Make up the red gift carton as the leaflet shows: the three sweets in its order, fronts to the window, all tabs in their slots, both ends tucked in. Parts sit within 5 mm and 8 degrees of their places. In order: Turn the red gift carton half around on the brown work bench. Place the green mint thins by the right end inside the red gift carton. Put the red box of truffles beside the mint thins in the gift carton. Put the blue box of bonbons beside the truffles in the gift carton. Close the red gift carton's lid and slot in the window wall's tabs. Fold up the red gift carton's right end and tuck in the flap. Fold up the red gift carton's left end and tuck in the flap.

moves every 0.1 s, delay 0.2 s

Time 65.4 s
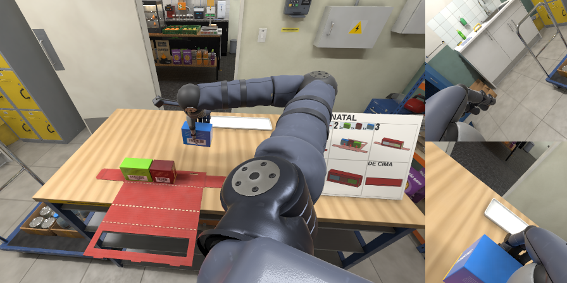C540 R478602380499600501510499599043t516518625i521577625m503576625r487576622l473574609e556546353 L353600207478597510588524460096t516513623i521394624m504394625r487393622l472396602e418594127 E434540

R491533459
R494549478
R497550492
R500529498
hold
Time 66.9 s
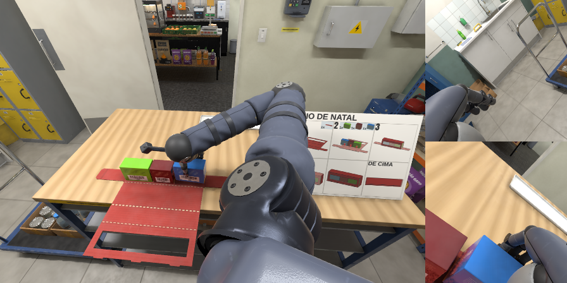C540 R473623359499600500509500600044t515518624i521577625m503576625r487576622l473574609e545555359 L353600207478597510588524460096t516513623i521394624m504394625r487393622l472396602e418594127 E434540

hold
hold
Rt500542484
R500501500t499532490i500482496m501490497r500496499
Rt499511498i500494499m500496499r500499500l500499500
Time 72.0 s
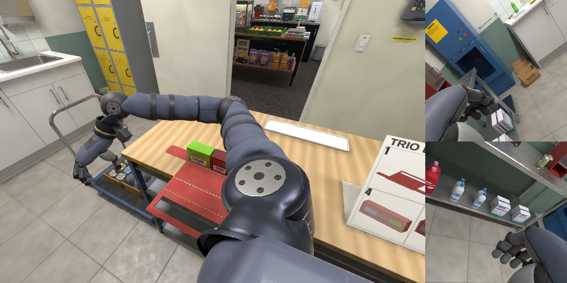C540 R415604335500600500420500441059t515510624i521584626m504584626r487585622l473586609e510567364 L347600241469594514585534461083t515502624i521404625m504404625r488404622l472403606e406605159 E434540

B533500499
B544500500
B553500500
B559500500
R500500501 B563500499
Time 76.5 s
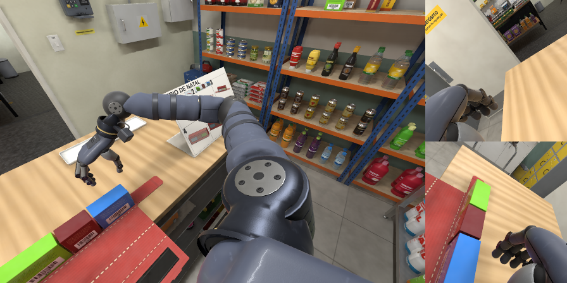C540 R415604335500600500419500441059t515510624i521584626m504584626r487585622l473586609e511567363 L347600241469594514585534461083t515502624i521404625m504404625r488404622l472403606e405605159 E434540

L500500499 B500500464
R500500500500499500500 B500500471
R500500499 L500500499 B500500478
B500500485
R499500498 L500500498 B500500492
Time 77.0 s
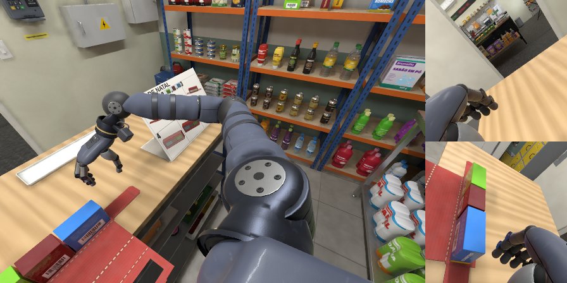C540 R415604335499600500419499441059t515510624i521584626m504584626r487585622l473586609e510567363 L347600241469594514585534461083t515502624i521404625m504404625r488404622l472403606e405605159 E434540

R499500499
hold
hold
hold
E502500
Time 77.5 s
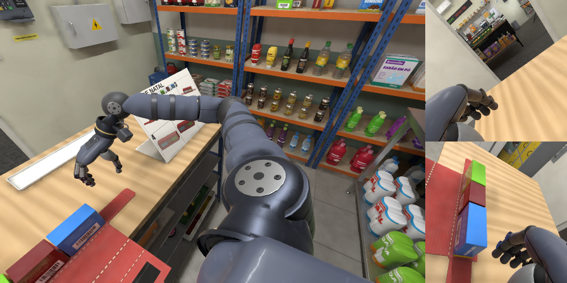C540 R415604335500600500419500441059t515510624i521584626m504584626r487585622l473586609e510567363 L347600241469594514585534461083t515502624i521404625m504404625r488404622l472403606e406605159 E434540

E515503
E540508
E573515
E605521
E629525
E641528
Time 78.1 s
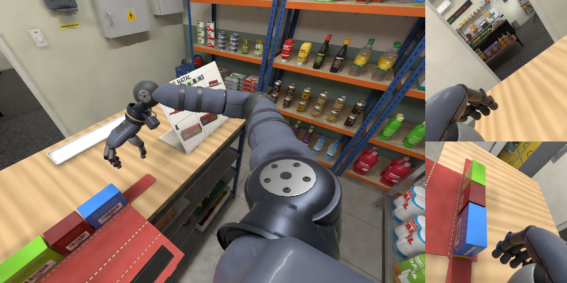C543 R445603352500600500407500463059t515510624i521584626m504584626r487585622l473586609e544566356 L355599279473594522572534440083t515502624i521404625m504404625r488404622l472403606e391604184 E449543

E639527
E623525
E596519
E561512
L501500500
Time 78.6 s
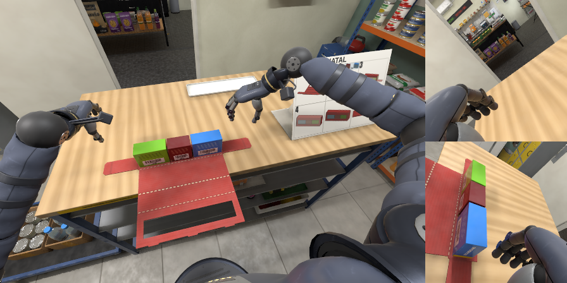C551 R536600358500600500405500531059t515510624i521584626m504584626r487585622l473586609e614563297 L419597359494594534517534408083t515502624i521404625m504404625r488404622l472403606e386601264 E489551

hold
hold
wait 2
L499500500
L499500499499501500500i500501500m500501500
L503511486491508498500
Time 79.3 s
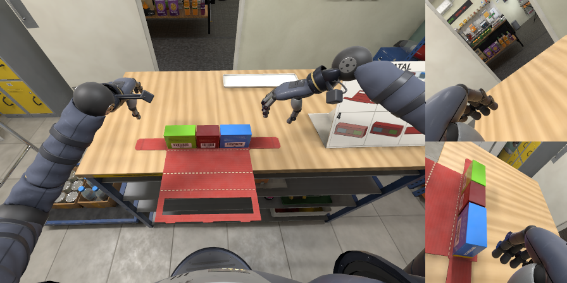C552 R549600353500600500409500542059t515510624i521584626m504584626r487585622l473586609e620563284 L434596367497594534507534406083t515502624i521404625m504404625r488404622l472403606e390601276 E495552

L508524469481516496500t500499500r500501500l500501500
L510528456477521493500
L511525451477523491500i500501500m500501500r500502500
L512521449480523488500r500501500
L512518447483522485500t500499500i500501500m500501500r500501500l500501501
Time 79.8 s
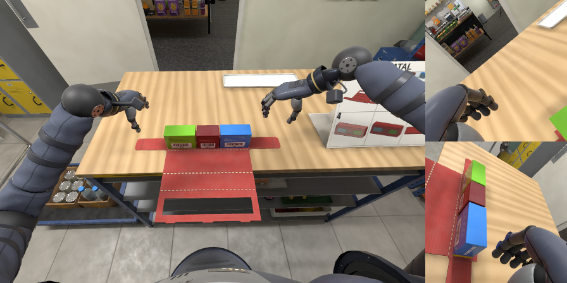C552 R549600353500600500409500542059t515510624i521584626m504584626r487585622l473586609e620563284 L438606352509599507485509402081t515501624i521405625m504405625r488404621l472404606e384600269 E495552

L511516446486520482500m500501500l501503502
L509515445488518480500t500498500i500501500m500501500r500501500l500501501
R499506500 L507516444491516478500m500501500
R499514500 L504518444494513476500i500502500m500502500r500502500l499500500e496510441
R499519500 L501523447497509475500l500501500e499507433
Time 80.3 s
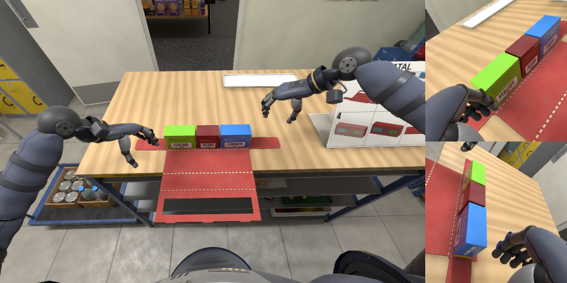C552 R549600353500600500409499542059t515510624i521584626m504584626r487585622l473586609e620563284 L444615322535590473449494414078t515500624i521406625m504406625r488406621l472406607e377602248 E495552

R500519500 L498528450500505474500t500499500i500501500m500501500e507507430
R500518501 L492533454502499474500i500501500m500501500r500501500e521512428
R500519501 L486539457504494474500t500498500l500498499
R499519501 L480545461506490476500i500501500m500501500r500501500
R500519501 L476549466508486480500i500501500m500501500
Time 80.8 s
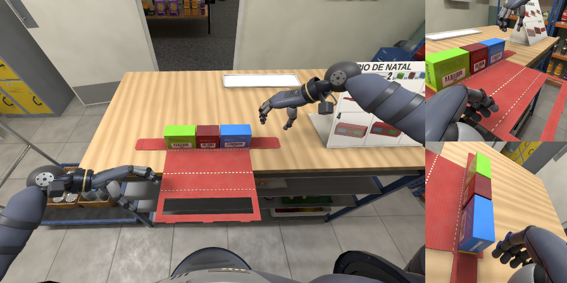C552 R549609354500600500409500542059t515510624i521584626m504584626r487585622l473586609e620566283 L444628295569565469444521420075t516498624i521408625m504408625r488408621l473410609e385608211 E495552

R500514501 L481538476506488487500l499497499
L492518489502494495500
L498505499
L500501501
hold
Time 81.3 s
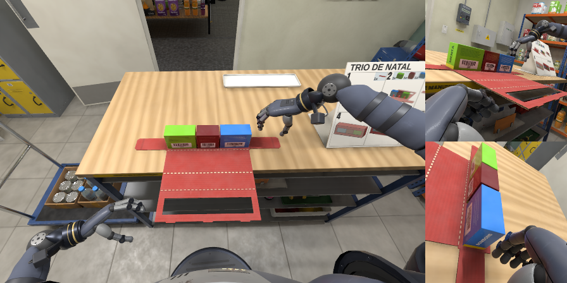C552 R548616354500600500409500542059t515510624i521584626m504584626r487585622l473586609e619568283 L436644283587547488467540415073t515497624i521409625m504409625r488408621l473409609e399612196 E495552

R500500500
L500500500
L500500502
R500500500
hold
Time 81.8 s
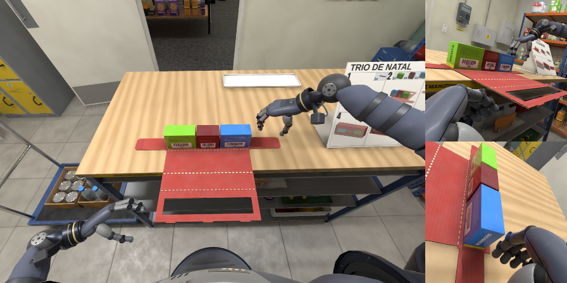C552 R548616354500600500409500542059t515510624i521584626m504584626r487585622l473586609e619568283 L436644284587547488466540415073t515497624i521409625m504409625r488408621l473409609e399612197 E495552

hold
R501515500 L512513500
R501531500 L526524501
R501536500 L535517502
R501531500 L534501501501501501500
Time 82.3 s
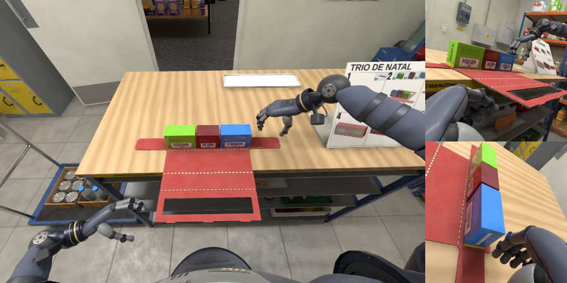C552 R549621354500600500409500542059t515510624i521584626m504584626r487585622l473586609e619570283 L440648284587547488466540415073t515497624i521409625m504409625r488408621l473409609e402615198 E495552

R500523500 L521484498504502502500
R499515499 L506470497508503504500t500501500i500499500m500499500l500497499
R499507499500500499500 L499459497513504505500
L499453498518505505500i500498500r500499500
Rm500501500 L500457505522504504500t500501500
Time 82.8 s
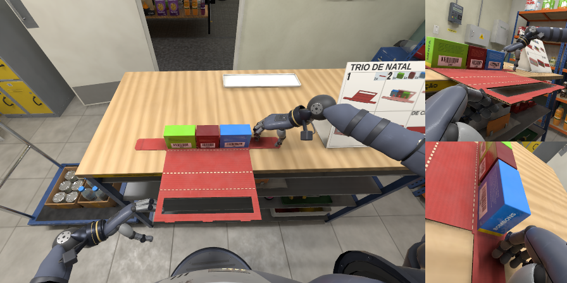C552 R549633354500600500409499542059t515509624i521584626m504583625r487585622l473586609e617574283 L450642284585552489462545420074t515497624i521409625m504409625r488408621l473408608e403614194 E495552

L501464513525502503500t500502500i501498500m500499500r500498500l500499500
Ri501501500 L502467517527501501500
Rm500502500 L502469519527502501500i500499500m500498500
L502473521527501501500m500497500
L501478524527501502500
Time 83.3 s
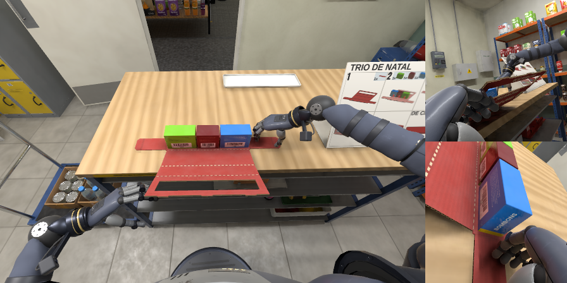C552 R549633354500600500409500542059t515509624i521584625m504583625r487585622l473586609e617574283 L450621289581558510455573448077t515499624i521407625m504408625r488406621l473407608e406617198 E495552

L501482527526501501500
L501485528526500501500m500501500
L501488529527500501500m500501500
L501488529527500501500i500501500
Rm501500501 L500489530527500501500r499499500
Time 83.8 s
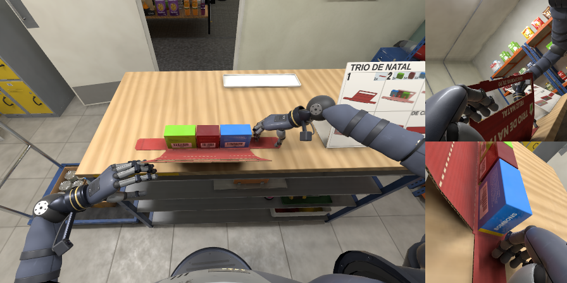C552 R549633354500600500409500542060t515509624i521584625m504584625r487585622l473586609e617574283 L451610304580548536452587490078t515500624i521406625m504406625r488407622l473407608e411625214 E495552

L500490530527500501500t500499500m500501500
L500490530526499501500
L500491531526499501500t500498500r500501500l500499500e506502537
R501503499 L500491531527499502500t500499500i500501500m500501500
L500491531527500502500t500498500i500503500m500502500r500502500l500501500
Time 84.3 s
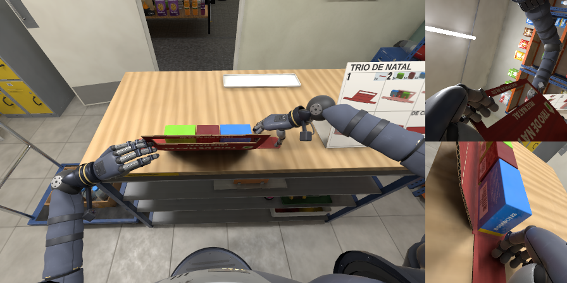C552 R549633354500600501409500542060t515509624i521584625m504584625r487585622l473586609e617574283 L451604321579525555451580534077t515499624i521407625m504407625r487407622l473407608e417629235 E495552

L500491529526501501500t500493501
L501491528526501501500t500486501i500506501m500503500r500503500l500502501e498493538
Rt499501500 L501491527527501502500t500478499i500510501m500506500e496490538
L500491526525503501500t500487499i500507500m500505500l500505501e498487540
L503491520517509499500t500496499i500504499m500505500l500505501e496484539
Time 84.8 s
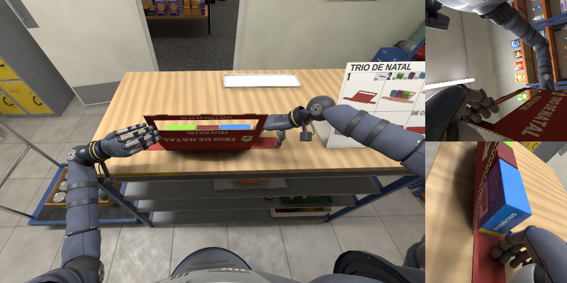C552 R549633354500600501409499542060t515509624i521584626m504584625r487585622l473586609e617574283 L451598337580496560451553569063t516489625i521412626m504410625r488410621l473408608e418626256 E495552

R501503499499500500500m499500500 L506493512508514497500i500499499m500504500l500504500e490482534
L506495504502513497500i500505500m500501500l500510500e492487521
L506496498498509497500t499497500i500509500m500499500l500512500
L506496494495505498500t499491500i500512500l500512500
Ri499500500 L505496492494502499500i500512500l500512500
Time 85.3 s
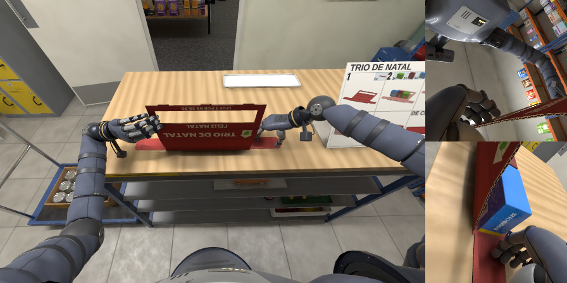C552 R549633354500600500409500542060t514510624i521584626m504584625r487585622l473586609e618574283 L454593343589481542467538587048t516481624i521420626m504416625r488411622l473419609e416619271 E495552

Rt501500500m501500500 L504497494495500500500t501498500i500502500m500504500r500501500l500499500
Ri499499500 L503499498494500501500t502489497i500506498m500509499r500502500l500499500
Ri500499500 L501501502491500501500t503476491i500512496m500514498r500504500l500498500
L500501504487500500500t504464484i499520493m500514497r500506500
Rm500500501 L501499505481500500500t503472486i499517494m500512498r500506500l500501500
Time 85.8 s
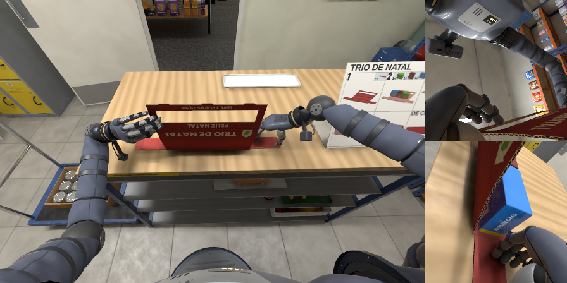C552 R549633354500600500409500542060t514510624i521584625m504584625r487585622l473586609e618574283 L455592340590484541471547583026t516468623i521433624m504421625r488412622l472427609e416621268 E495552

L501497506477501500500t502485494i500511497m500506499r500505500l500505500
Rt502501500 L499496507475501500500t501492498i500508499m500502501r500504500l501507500
L499497508474501500500t501499500i500503500m500499501l501505500e490499494
L498498510474501499500t501504502i500498501m500498501l500503500e489498495
L498499511474502498500t502505502i500495502m500497501
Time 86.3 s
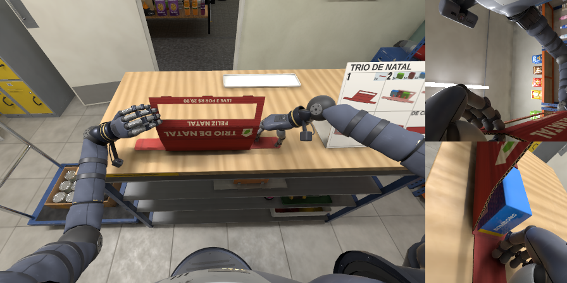C552 R548633354499600500409499542059t514510624i521584625m504584625r487585622l473586609e617574283 L455592343590501543472575559006t515458621i521442623m504431624r488420622l473432609e413621265 E495552

L499500513474503498500t502504501m500497501r499500500
Rm499500500 L499501514474503498500t501504501i500496501
L499502515474502498500
L499503514476502498500t502503501i500498500
L500502509485501499500m500499500r499500500
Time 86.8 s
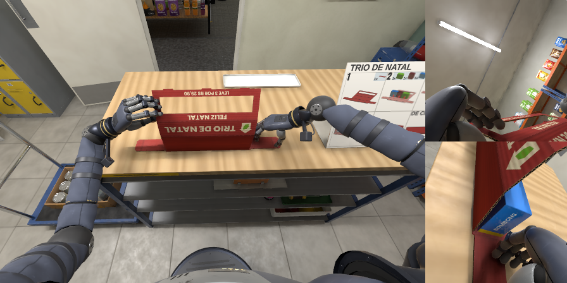C552 R549633354499600501409499542059t515510624i521584625m504584625r487585622l473586609e617574283 L454593350593517533476595519020t513468623i521437625m504427625r488418622l472433609e410620266 E495552

Lt502501500i500499500
R501503500i500501500 L500501500499500500500t502501500i500499500
hold
L500501501498500500500r500501500
Rt501500501 L500502504488500500500r500501500
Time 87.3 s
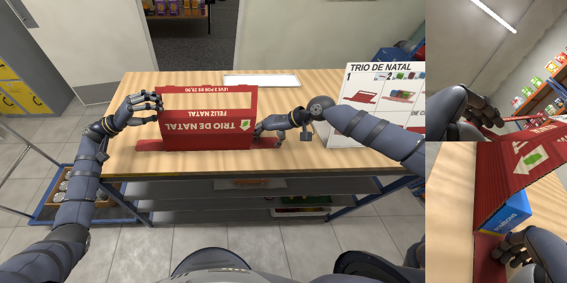C552 R548633354500600500409499542059t515510624i521584625m504584625r487585622l473586609e617574283 L454593352594521528478597502026t513471624i521435625m504426625r487417622l472433609e409619266 E495552

L500504507477500500500t502500500r500501500e487497494
L500505509473500499500r500501500e483495493
L500507509472500499500r500501500
Rt501499500m501500501 L501508508471500499500r500501500
L501509507471500500500r499500500
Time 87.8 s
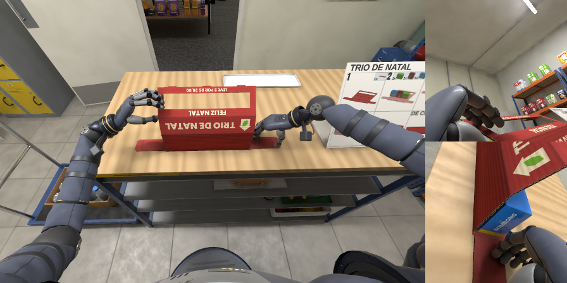C552 R549633354500600500409500542059t515510625i521584625m504584625r487585622l473586609e617574283 L454595355594529518478591466026t513471624i521435625m504426625r488414621l472433609e403617264 E495552

L501509508472500500500
R502503499t500500499m500501500 L501509509472500499500
L501510509472499499500
L501510508472499500500t502502500i500497500l500496500e480483505
L501510508471500500500
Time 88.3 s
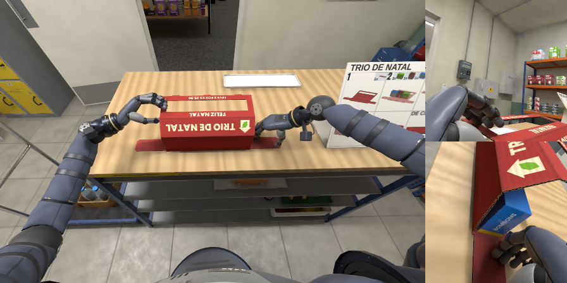C552 R549633354500600500409499542059t516510624i521584625m504584625r487585622l473586609e618574283 L454601359594533501479562424026t513472624i521435625m504426625r488414621l472433609e395612264 E495552

Ri500499500 L500511508471500499500t502501500i500498500
L500511507472500499500t503496500i500502500m500501500r500501500
L501511506472500500500t503490498i500505499m500502499
Rt499499501 L500511504471499500500t504484496i500508498m500504499r500502500
L500511503471499500500t503485496i500508498l500504500
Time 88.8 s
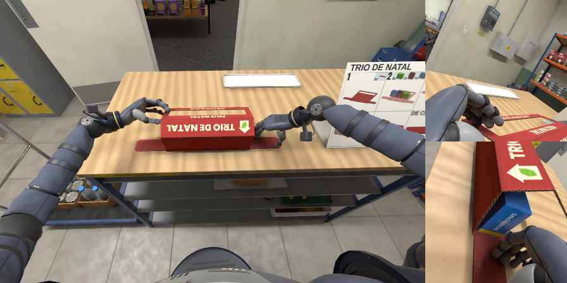C552 R549633354499600500409499542059t516510624i521584625m504584625r487585622l473586609e618574283 L454606362594529484479516404025t513471624i521435625m504427625r488414621l472430609e387603269 E495552

R501503499 L500511503472500499500t503492498i500503499m500501500r500502500
L500510503474500499500t501500500i500499501
R501503500 L501506501483500500500t501503501i500497501r500501500
Lt501504501i500497501m500500501l500501500
Lt501503501m500499500
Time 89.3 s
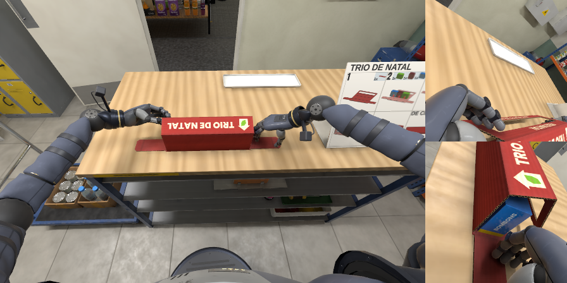C552 R549633354500600500409500542059t515510625i521584625m504584625r487585622l473586609e617574283 L454611363595518474479472406016t514465622i521439624m504429625r488414621l472433609e385596274 E495552

Rm500501501 Lt501503501i500498501
Rt499499499 L500500501t502502501m500499500
hold
L501501501497500500500t502501500i500499500
Rm500502500 L501504500490500500500e498493505
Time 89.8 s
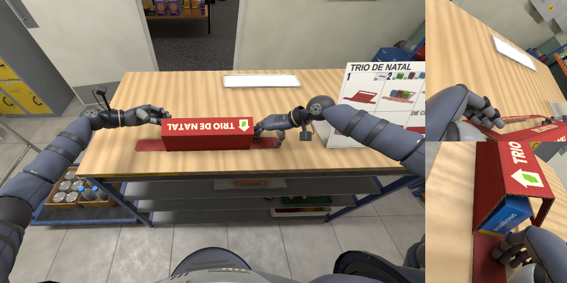C552 R548633354500600500409499542059t515509624i521583625m504584625r487585622l473586609e617574283 L454611363595518473479471407022t514469624i521436625m504427625r488414621l472434609e385596275 E495552

R502496500t501501500 L500506500484500500500t501501500e498490508
R503477500 L500506500482500500500
R503454501500504500500m500499500r500499500 L500506499481500500500
R503441500502514503500e513475491 L500506498481500500500
R498441498504524506500t500501500m500498500l500499500 L500506498482500499500
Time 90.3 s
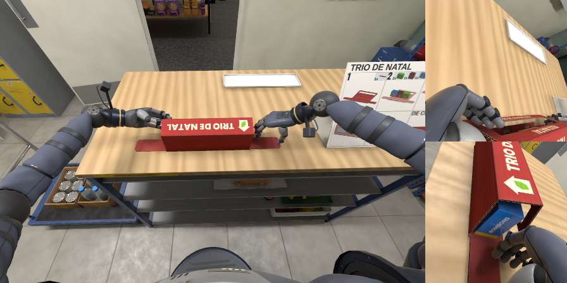C552 R549624354500600500410500544060t515510624i521583625m504585625r487584622l473586609e619571282 L454614362595510470479447418024t513470624i521436625m504427625r488414621l472434609e385593278 E495552

R485451497505529507500i500499500 L501505498482500499500
R472464496506530507500t500502500r500499500l500499500e500499500 L500505498484500500500
R462479497507530506500m500499500e490517511 L500503500490500500500
R456490497508531506500l500499500e478528524
R451500497509532505500i500499500m500499500
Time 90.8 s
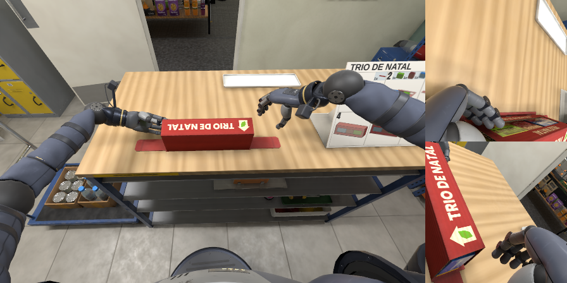C552 R539601353492599513443485581057t515511624i521583625m504583625r487583622l473585609e621567280 L454616362595500468479426436024t513471624i521436625m504427625r488414621l472434609e387591282 E495552

R448509496510533504500i501500500r500499500
R444517494509530503500t500505500i500498500m500499500
R444523493507524501500t500501500i500499500
R462518495505514500500
R485508497
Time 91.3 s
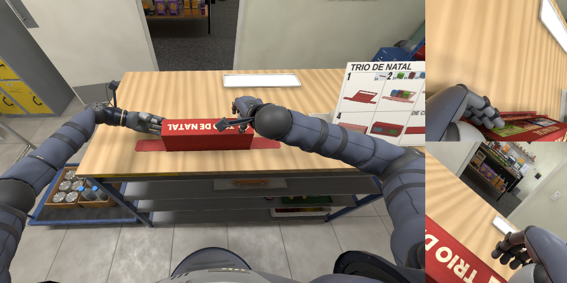C552 R511606352497595532494468594053t515514624i521581625m504582625r487582622l473584609e592589300 L454616362595500468479426436024t513471624i521436625m504427625r488414621l472434609e387591282 E495552

R500502498500501499500
R502501499
hold
hold
hold
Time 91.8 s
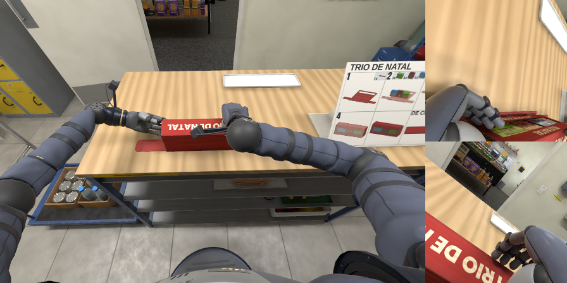C552 R508608351500594534499466594054t515513624i521581625m504582625r487582622l473584609e586592302 L454616362595500468479426436024t513471624i521436625m504427625r488414621l472434609e387591282 E495552

hold
R500500499
hold
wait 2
L500501500497500500500
L500501500495500500500
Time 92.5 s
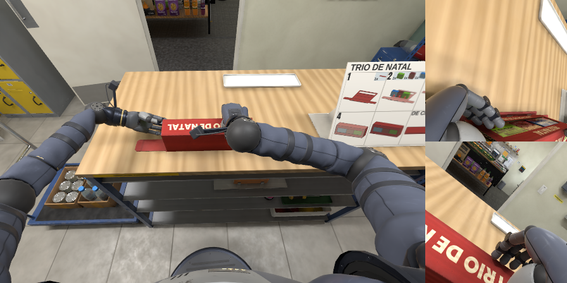C552 R508608351500594534498466594054t515513624i521581625m504582625r487582622l473584609e586592302 L454616362595500468479426436024t513471624i521436625m504427625r488414621l472434609e387591282 E495552

hold
hold
hold
R501501500 L500500500499500500500
R501503500 L500500500498500500500
R501505500 L500502500
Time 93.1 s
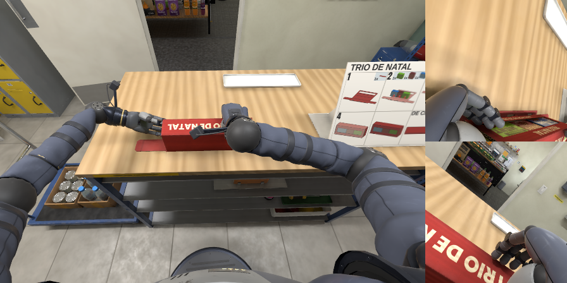C552 R508608351500594534498466594054t515513624i521581625m504582625r487582622l473584609e586592302 L454616362595499468479423439024t513471624i521436625m504427625r488414621l472434609e387590283 E495552

R501506500 L500503500
R500506500 L500504500
R500506499e502499499 L500503500
R500506499m500499500 L500502500r499500500
R500505499
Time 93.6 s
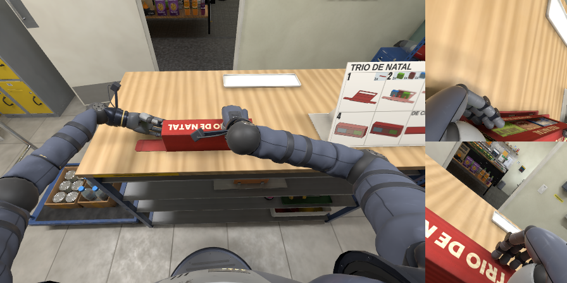C552 R508611351500594534498466594054t515513624i521581625m504583625r487582622l473584609e587593301 L454618362595498468479423440024t513470624i521436625m504427625r488413621l472434609e388591283 E495552

R500505498
Rm500497500 L499499500
R500504499m500496500 L495499501503500501500r500501500
L488498501506500501500
R500504500m500495500 L480496501511500500500
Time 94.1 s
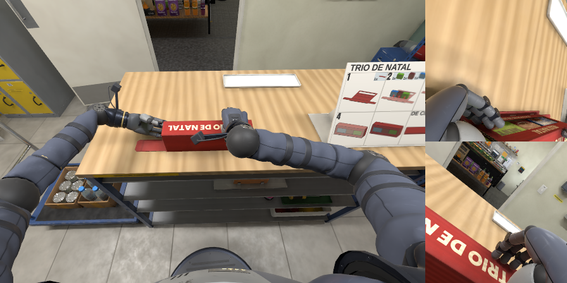C552 R508612351500594535498465594055t515513624i521582625m504584625r487582622l473584609e587593301 L453618362595499468479424439023t513470624i521436625m504427625r488412621l472434609e388591283 E495552

R501505499m500495500 L475494501516500500500
R501505499m500494500 L475492501518500501500t501505500i500496500m500504500r500518500l500495500
L478491502517500501500
Rm500492499 L488495502511500500500r500513500
Lr500505500
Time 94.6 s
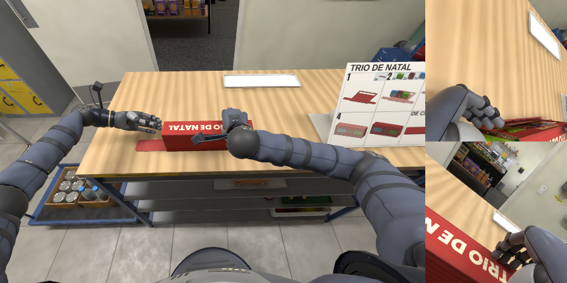C552 R508612351500594535498465594055t515513624i521582625m504584626r487582622l473584609e588593301 L442615363595509469480443420027t515474624i521433625m504430625r488426622l473430609e384591278 E495552

Rm500491499
L501499500r500501500
R501504499m500491499 L500499499501500501500t500505500i500495500m500495500r500495500l500495500
R501504502m500490499 L494498494508495508500e481493482
R501504505 L488496488516489516500i500495500r500495500l500495500
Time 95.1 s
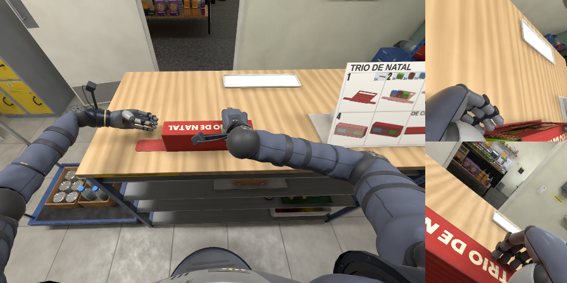C552 R508612351500593535498465593055t515513624i521581625m504584625r487582622l473584609e588593300 L441615363595510470480447418030t515476624i521431625m504430625r488430622l473428609e383591277 E495552

R500503503m500490499 L485494484520487520500t500507500i500493500m500494500r500494500l500493500
R501504500m500493500 L486495484520487520500t500504500i500496500m500496500r500496500l500496500
L487499485520487519500t500508500i500493500m500492500r500492500l500494500
R501504500 L487503486520487519500t500504500i500497500m500497500r500496500l500497500
Rt500501501m500494500 L489504488517489516500t500507500i500493500m500493500r500493500l500493500
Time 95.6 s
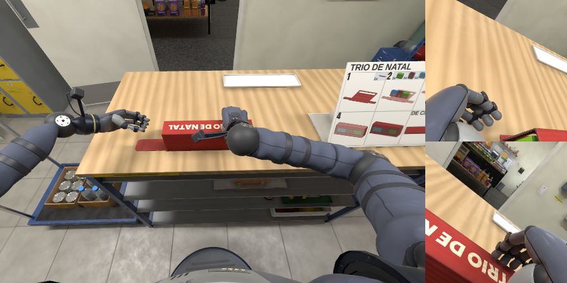C552 R508612353500594535498465593054t515512624i521581625m504580625r487582622l473584609e588593301 L433614357588547501514477404047t515484624i521422625m504422625r487421622l473419609e367582257 E495552

L491505491513492512500
L493506492511493510500
R500504501498500501500 L493507493512493511500t500505500i500496500m500496500r500496500e503517478
R500504502497500501500m500495500 L492508492513492512500l500498500e509530474
R501504502495500500500 L491509492513491513500e513536471
